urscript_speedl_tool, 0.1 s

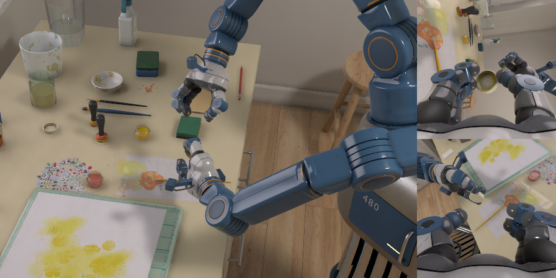R 16 954 1285, -31 67 -68, -75 27 61, 56, tips 0 -40 110, 15 38 112, -15 39 112. L 3 1015 1191, -38 9 92, 2 -99 10, 26, tips 0 26 115, 15 -19 115, -16 -27 118. Camera 1142, 3 63 78, 100 -5 0

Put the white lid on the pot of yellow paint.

speedl(in_tool([0.012, -0.026, 0.070, 0.11, 0.11, 0.02]), a=5) # right
rq_move(132) # right
set_thumb([0.000, 0.000, 0.000]) # right
set_index([0.000, 0.000, 0.000]) # right
set_middle([0.000, 0.000, 0.000]) # right
speedl(in_tool([0.038, -0.004, -0.010, -0.14, 0.22, -1.05]), a=5) # left
rq_move(229) # left
set_thumb([0.000, 0.000, 0.000]) # left
set_index([0.000, 0.000, 0.000]) # left
set_middle([0.000, 0.000, 0.000]) # left
